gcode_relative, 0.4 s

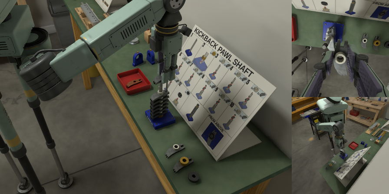R 665 -164 244, 1 0 -100, 45 -89 0, 27. Base. Camera 545 -843 761, 7 74 -67, 100 -9 0

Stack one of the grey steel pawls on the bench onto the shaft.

G91 G1 X-4.7 Y29.7 Z-1.3 A0.0 B0.0 C0.0 S24.9
